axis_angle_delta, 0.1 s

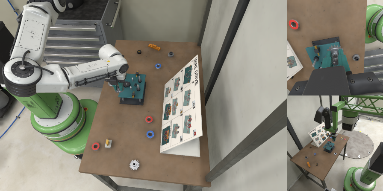R 568 -138 161, 0 0 -100, -100 4 0, 19. Base. Camera 781 -702 935, -9 55 -83, 100 7 -6

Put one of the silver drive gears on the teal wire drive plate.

position: 1.1 2.3 0.1; rotation: 0.01 -0.01 1.00 26.0; gripper: 0.0
base: 0.0 0.0 0.0
